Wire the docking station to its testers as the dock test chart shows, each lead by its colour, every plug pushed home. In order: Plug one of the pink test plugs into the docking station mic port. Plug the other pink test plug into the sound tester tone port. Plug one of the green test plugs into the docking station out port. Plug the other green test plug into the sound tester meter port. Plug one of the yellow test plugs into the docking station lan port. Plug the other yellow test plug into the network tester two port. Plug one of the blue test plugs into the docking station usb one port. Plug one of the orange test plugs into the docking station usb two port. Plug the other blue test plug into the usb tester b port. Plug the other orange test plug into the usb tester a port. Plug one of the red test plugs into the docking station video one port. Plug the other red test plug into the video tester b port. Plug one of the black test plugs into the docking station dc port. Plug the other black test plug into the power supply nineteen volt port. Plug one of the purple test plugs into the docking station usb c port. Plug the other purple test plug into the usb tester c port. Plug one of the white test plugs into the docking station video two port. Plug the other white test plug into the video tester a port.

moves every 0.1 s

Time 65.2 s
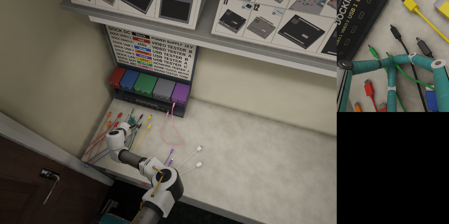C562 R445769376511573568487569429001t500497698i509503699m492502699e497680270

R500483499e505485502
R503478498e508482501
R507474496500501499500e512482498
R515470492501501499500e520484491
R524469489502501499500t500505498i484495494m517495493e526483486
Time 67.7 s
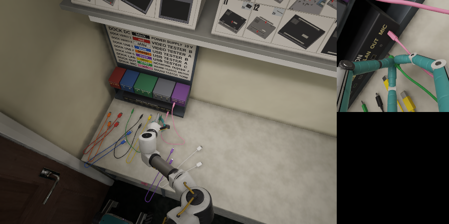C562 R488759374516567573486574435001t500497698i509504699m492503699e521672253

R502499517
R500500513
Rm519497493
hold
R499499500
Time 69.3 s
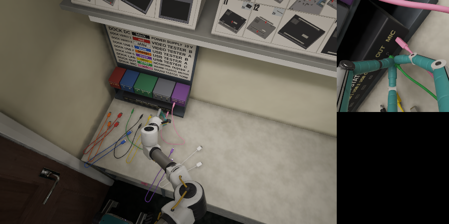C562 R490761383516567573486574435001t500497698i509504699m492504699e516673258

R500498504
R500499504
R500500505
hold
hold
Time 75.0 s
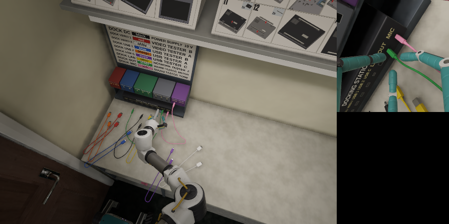C562 R488758379523563574481578440029t500479699i518511699m482510700e516675257

R489479483498498501500t500503499i495497498m505497498
R475477480497497501500t500516495i480489492m520488492
R460485484497496501500t500502501i498499501m501500501
R445496492496495500500t500508498i490494497m510494497e485493518
R438503499495495500500t500494503i508505504m492505504e476497525
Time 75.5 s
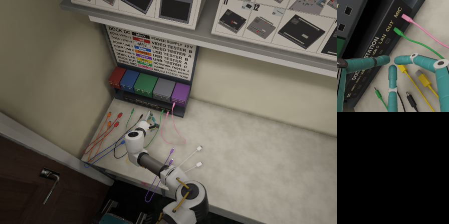C562 R473752373518566573484575436003t500490697i506503696m494503696e517671257

R436507503495495501500m494504502
R437509504495495501500t500494502
R438508504496495501500
R441508503496495501500
R450507503497496501500
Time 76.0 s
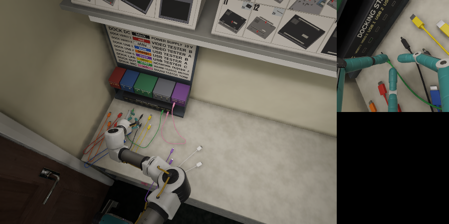C562 R446756375512571569488570430020t500484699i514508699m486508699e503672269

R460505502497497500500
R476503501498498500500
R488501500
hold
hold
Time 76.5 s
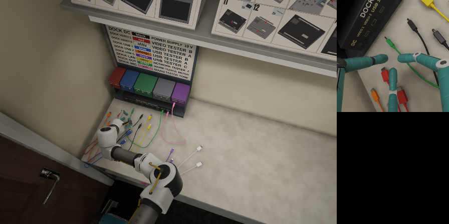C562 R438758376510573568489568428020t500484699i514508699m486508699e496674273

hold
R502504508
R505510518
R508516527
R508518531
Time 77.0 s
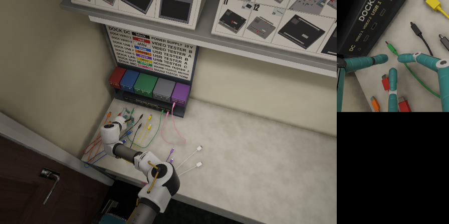C562 R440762382510573567489568428020t500484699i514508699m486508699e494675274

R507518528500501500500
R506515524
R504513517
R502511511501500500500
R500509507
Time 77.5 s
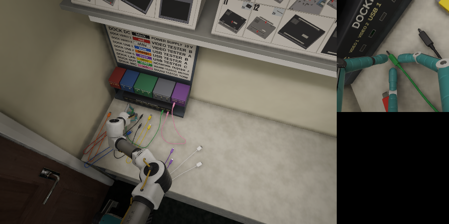C562 R442769391511573567488568428020t500484699i514508699m486508699e487680276

R499507504
R499504502
R499502500
hold
hold
R499502500t500505500i496499501m503499501
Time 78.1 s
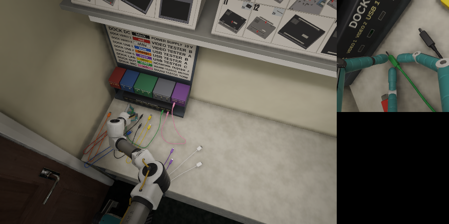C562 R442770392511573568488569428019t500484699i514507699m486507699e486681276

R499503500500501500500
Rt500505500i496499500m504499500
Rt500505500i495499500m505499500
Rt500505500
Rt500505500i500502500m500502500
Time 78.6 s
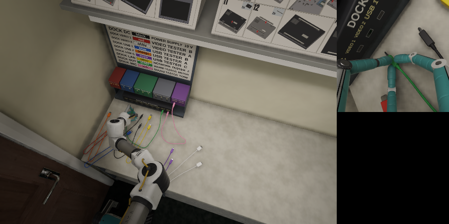C562 R442771392511573568488569428006t500492700i510503700m490503699e485682276

Rt500501500
Rt500503498i493498498m507498498
Rt500507497i488495496m512495496
Rt500510496i484493494m516493494
R499497499
R498494498
R498490499e502491502
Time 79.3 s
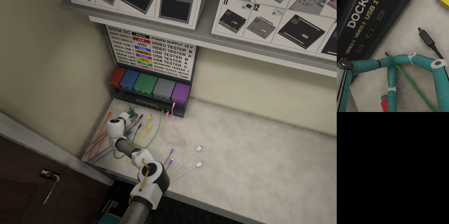C562 R442771392511573568488569428002t500496698i509502699m491503699e485682276

R498487499i484494494
R499485500
R498485498
R498481493t500505498m516495494
R499477486
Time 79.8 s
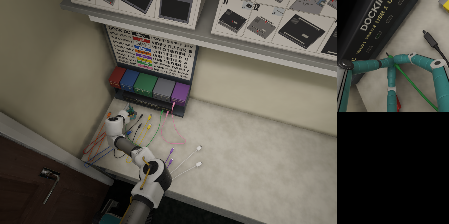C562 R442765392511573568488569428001t500497698i508502699m491503699e487677277

R500469479501500499500
R503464473501501499500
R510462465502501500500i483495494
R519464458502501500500
R530473454
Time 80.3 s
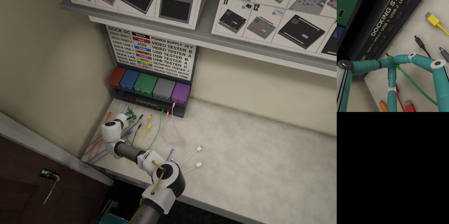C562 R444752381512571569487570430001t500497697i508503699m492503699e501669272

R538482453501501499500t500504499i483496494m516495494
R544491456501501499500
R547495458502501499500m516496494e544495458
R549497459502501500500e543494454
R549497458502501500500
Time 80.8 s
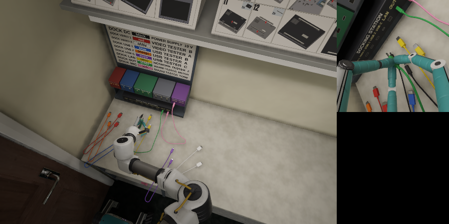C562 R465745360513569571487572432001t500497698i508503699m492503699e521665255

R546498460502501500500
R540499463i483496493m516496494
R532500471501501499500t500503499
R523499478
R513498488
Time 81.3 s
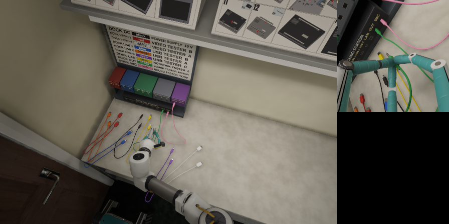C562 R482745345514567572486574434001t500497698i508503699m492503699e533665236

R505498494
Ri482496493m517497494
hold
hold
R503488504501501500500t500502500i482497493
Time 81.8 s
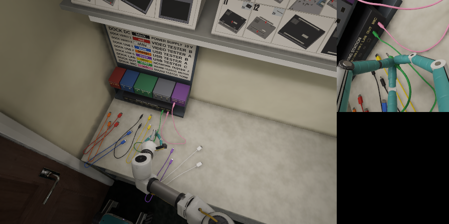C562 R484745344515568572486574434001t500497698i508503699m492504699e534664234

R508477508
R515464514501502500500
R522460517
R534462522501502499500e506473492
R544470526501502499500e505478492
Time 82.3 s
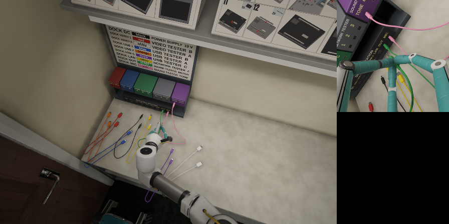C562 R492732350516567573485575435001t500497698i508504699m492504699e536657232

R550482531501502499500
R548492534501502500500
R540502535501502500500t500501500
R529506535501502499500
R519508531m518497493
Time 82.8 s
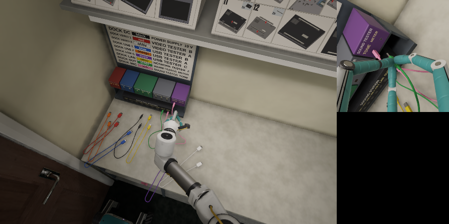C562 R510729363519566573483575436001t500497698i508504699m492504699e535653234

R511507527
R506506520
R503504515
R501501509
hold
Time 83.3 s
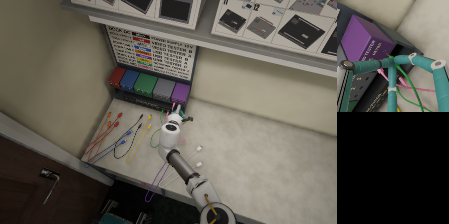C562 R516732374520565573484576437001t500497698i508504699m492504699e532655240

hold
hold
R499500502
R500500505
R499501507
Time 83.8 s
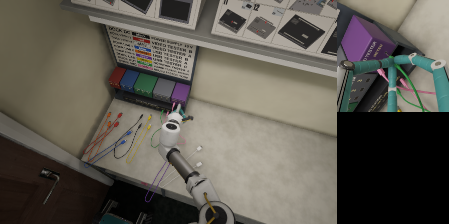C562 R516732375520565573484576437001t500497698i508504699m492504699e531656241

R498502506
R498503504
R499503504
R499501504
R499500504
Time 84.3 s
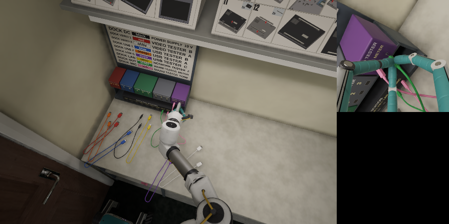C562 R516734378520565573484576437001t500497698i508504699m492504699e530657243

R500498504
R500498504t500501499
R500498504
R500499504
R500499503
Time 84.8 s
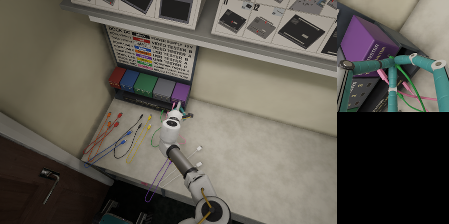C562 R516734379520565573484576437001t500498698i508504699m492505699e529657244

hold
hold
R499499501i491498497m509498497
Ri500500501m500500501
R498498499t500499500i501500500m499500500
R498498497t500498500i501500500m499501500
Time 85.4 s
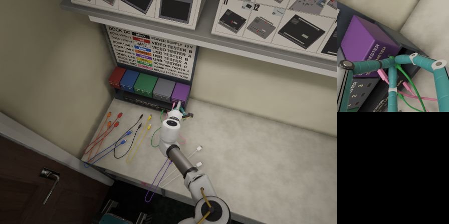C562 R516734379520565573484576437003t500498697i510505700m490505700e529657245

R497500493502502500500t500497500i501501499m499501499
R496502491504503499500t500496500i502502499m498502499
R495503491505504499500t500491501i505503500m495503500
R496502494505503499500t500491501i504503500
R496501496t500493501i502501500m499501500
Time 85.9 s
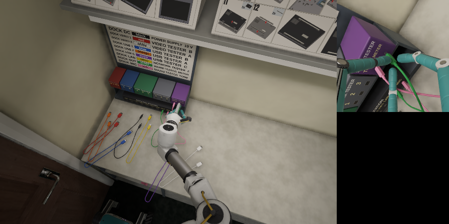C562 R515735377523562575482579441018t500488698i514508699m485508699e530660242

Rt500496501
Rm501500500
hold
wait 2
R499498498500501500500t500504500i496498500m503498500
hold
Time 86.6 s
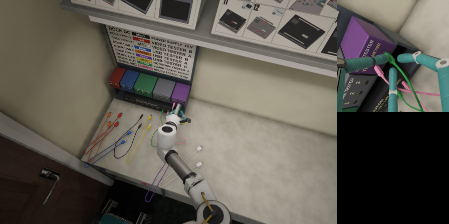C562 R515735376524561576482579442018t500485699i514508699m487508699e530661242

R499497498t500505500m503498500
Rt500504500i496498500m503498500
Rt500504500m503498500
Rt500505500i496498500m503498500
R499498501499500503500t500504500i496498500m503498500
